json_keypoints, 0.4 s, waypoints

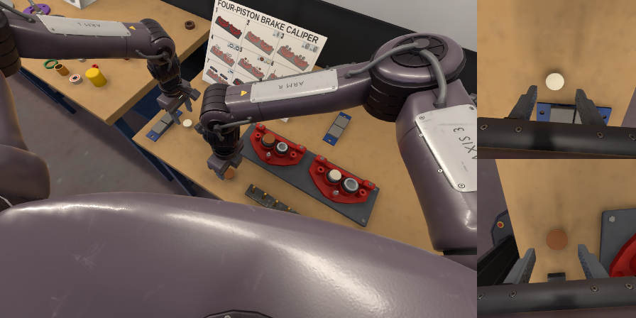R 352 93 68, 0 -1 -100, 92 -39 0, 63. L 526 296 68, 0 -1 -100, -93 38 0, 57. Base. Camera 117 14 654, 42 8 -90, 19 -98 0
{"right": {"points": [352.2, 93.3, 188.1, 314.1, 109.0, 67.9, 390.8, 76.3, 68.3]}, "left": {"points": [526.2, 297.0, 187.7, 490.6, 310.9, 67.6, 562.0, 281.6, 67.8]}, "base": [0.0, 0.0, 0.000]}

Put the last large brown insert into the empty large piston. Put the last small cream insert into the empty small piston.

{"right": {"points": [354.5, 93.0, 146.6, 316.0, 109.2, 26.6, 393.0, 77.2, 26.5]}, "left": {"points": [527.7, 294.5, 146.7, 492.6, 309.9, 26.6, 563.8, 280.0, 26.8]}, "base": [0.0, 0.1, 0.000]}
